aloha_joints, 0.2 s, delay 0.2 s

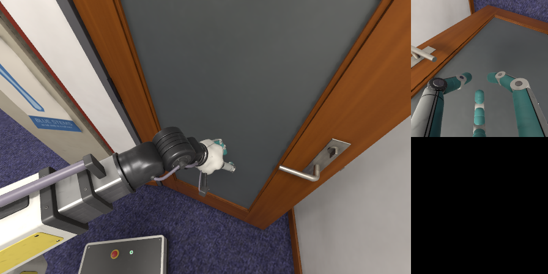R joints 64 29 27 3 -53 -110, 339 -576 1035, 30 -53 -80, 74 66 -16, 33, tips 0 -25 147, 21 12 147, -21 12 147. Torso joints 751. Camera 55 -494 1542, 60 -5 -80, -10 -100 -1
[1.121, 0.029, 0.027, 0.052, -0.923, -1.917, 0.23, 0.000, -0.025, 0.147, 0.021, 0.012, 0.147, -0.021, 0.012, 0.147, 0.751]

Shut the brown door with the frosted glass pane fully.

[1.337, 0.065, 0.062, 0.446, -0.985, -2.108, 0.24, 0.000, -0.025, 0.147, 0.021, 0.012, 0.147, -0.021, 0.012, 0.147, 0.751]
